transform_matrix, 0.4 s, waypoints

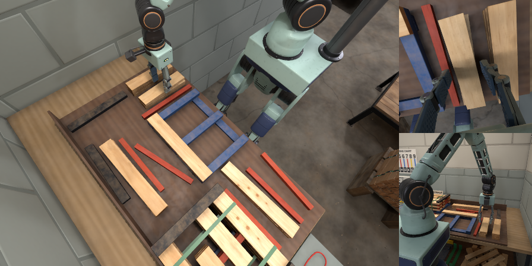R 415 -231 904, -1 1 -100, 3 -100 -1, 59. Base. Camera 686 197 1535, -34 -25 -91, -73 68 8
matrix: 1.000 0.030 -0.007 0.415 0.030 -1.000 0.009 -0.231 -0.006 -0.009 -1.000 0.904; gripper: 0.059
base: 0.000 0.000 0.000

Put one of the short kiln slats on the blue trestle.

matrix: 1.000 0.031 -0.004 0.415 0.031 -0.999 0.007 -0.231 -0.004 -0.008 -1.000 0.886
